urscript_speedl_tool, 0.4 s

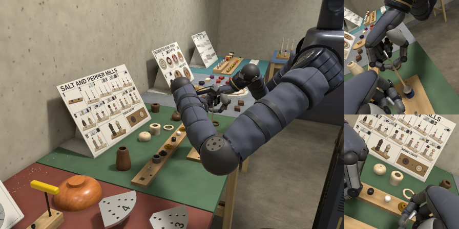R 172 448 1067, -20 96 -18, -90 -10 43, 0, tips 17 36 106, 19 53 108, 7 44 65, -10 43 57, -22 42 52. L 130 446 957, 26 97 3, -30 11 -95, 0, tips 17 -36 106, 19 -53 108, 6 -44 65, -10 -42 58, -22 -41 52. Base. Camera 579, 1 39 92, 100 -2 0

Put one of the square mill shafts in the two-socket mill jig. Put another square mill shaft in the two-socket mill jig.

speedl(in_tool([-0.005, 0.003, 0.005, 0.00, 0.00, 0.00]), a=5) # right
rq_move(255) # right
set_thumb([0.000, 0.000, 0.000]) # right
set_index([0.000, 0.000, 0.000]) # right
set_middle([0.000, 0.000, 0.000]) # right
set_ring([0.000, 0.000, 0.000]) # right
set_little([0.000, 0.000, 0.000]) # right
speedl(in_tool([0.000, 0.000, 0.007, 0.00, 0.00, 0.00]), a=5) # left
rq_move(255) # left
set_thumb([0.000, 0.000, 0.000]) # left
set_index([0.000, 0.000, 0.000]) # left
set_middle([0.000, 0.000, 0.000]) # left
set_ring([0.000, 0.000, 0.000]) # left
set_little([0.000, 0.000, 0.000]) # left
set_base([0.000, 0.000, 0.000])
